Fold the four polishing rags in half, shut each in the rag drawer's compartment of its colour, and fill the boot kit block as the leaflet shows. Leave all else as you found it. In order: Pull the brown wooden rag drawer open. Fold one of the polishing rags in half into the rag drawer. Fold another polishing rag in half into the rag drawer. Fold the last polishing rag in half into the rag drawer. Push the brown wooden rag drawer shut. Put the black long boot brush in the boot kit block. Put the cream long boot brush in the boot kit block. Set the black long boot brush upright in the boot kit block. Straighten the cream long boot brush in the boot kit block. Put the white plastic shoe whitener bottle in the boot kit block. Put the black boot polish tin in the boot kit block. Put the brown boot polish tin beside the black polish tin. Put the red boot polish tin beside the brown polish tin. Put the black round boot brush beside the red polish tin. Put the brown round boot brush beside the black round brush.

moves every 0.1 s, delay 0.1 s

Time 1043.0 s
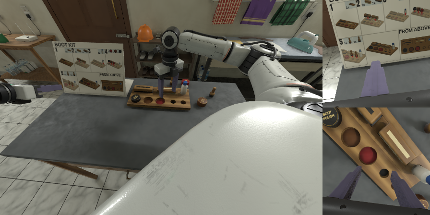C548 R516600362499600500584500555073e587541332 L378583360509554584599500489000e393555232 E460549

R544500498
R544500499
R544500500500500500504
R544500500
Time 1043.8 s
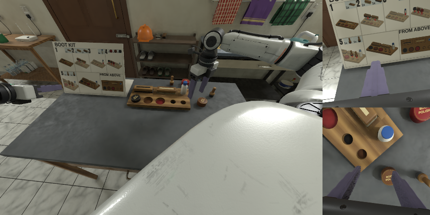C548 R554602360499600500584500555077e612533310 L378583360509554584599500489000e393555232 E460549

R523519501
R517521501500500500507
R510522501
R505520501
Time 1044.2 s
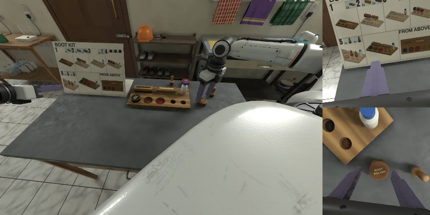C548 R563610360500600500583500555074e614532307 L378583360509554584599500489000e393555232 E460549

R502515501
R500510501
R500505500
hold
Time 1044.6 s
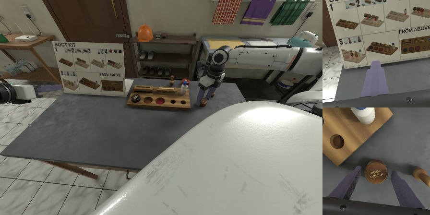C548 R564616361500600500583500555074e614532307 L378583360509554584599500489000e393555232 E460549

hold
hold
R500500500500501500460
R500500500500500500460
R500500500500500500460
